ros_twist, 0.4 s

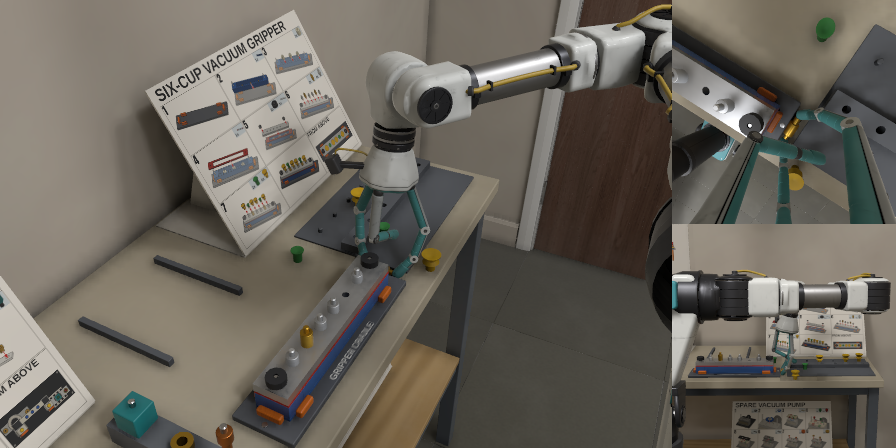R 467 -319 13, 0 19 -98, -1 -98 -19, 62, tips 0 53 154, 26 14 201, -26 14 200. Base. Camera 149 382 659, 39 -71 -59, -88 -47 -2

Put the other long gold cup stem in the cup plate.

twist: {linear: {x: 0.018, y: 0.019, z: 0.129}, angular: {x: -0.06, y: -0.01, z: 0.65}}
gripper: {position: 0.046}
thumb: {thumb_x: 0.000, thumb_y: 0.000, thumb_z: 0.000}
index: {index_x: 0.000, index_y: 0.000, index_z: 0.000}
middle: {middle_x: 0.000, middle_y: 0.000, middle_z: 0.000}
cmd_vel: {linear: {x: 0.000, y: 0.000}, angular: {z: 0.000}}
